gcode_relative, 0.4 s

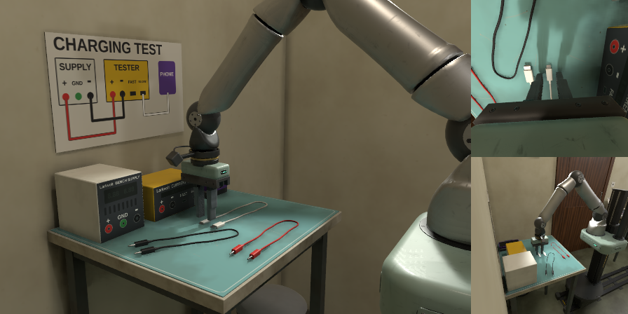R 577 23 24, 0 0 -100, 100 -5 0, 24. Base. Camera 3 710 341, 57 -80 -20, -82 -58 0

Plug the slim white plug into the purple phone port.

G91 G1 X0.4 Y-0.3 Z-11.6
